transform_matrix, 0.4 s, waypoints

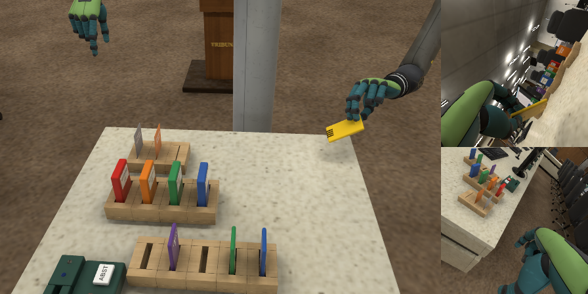R 347 -367 190, 1 4 -100, 99 13 2, 51, tips 15 2 124, 15 92 125, 6 44 74, -10 40 66, -21 39 59. L 427 295 92, 82 -29 -50, -24 62 -75, 2, tips 15 -40 123, 24 -58 124, 7 -57 125, -10 -42 56, -22 -42 51. Camera 1225 152 581, -78 -18 -60, -21 98 -1
right matrix: -0.126 0.992 0.010 0.347 0.991 0.126 0.044 -0.367 0.043 0.015 -0.999 0.190; gripper: 0.051; thumb: 0.015 0.002 0.124; index: 0.015 0.092 0.125; middle: 0.006 0.044 0.074; ring: -0.010 0.040 0.066; little: -0.021 0.039 0.059
left matrix: -0.526 -0.237 0.817 0.427 -0.730 0.618 -0.291 0.295 -0.436 -0.750 -0.498 0.092; gripper: 0.002; thumb: 0.015 -0.040 0.123; index: 0.024 -0.058 0.124; middle: 0.007 -0.057 0.125; ring: -0.010 -0.042 0.056; little: -0.022 -0.042 0.051

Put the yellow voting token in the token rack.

right gripper: 0.052; thumb: 0.014 0.001 0.124; little: -0.022 0.039 0.059
left matrix: -0.525 -0.220 0.822 0.460 -0.672 0.700 -0.242 0.272 -0.522 -0.680 -0.515 0.105; gripper: 0.000; thumb: 0.015 -0.051 0.119; index: 0.023 -0.053 0.122; middle: 0.006 -0.047 0.120; ring: -0.011 -0.043 0.056; little: -0.021 -0.041 0.052
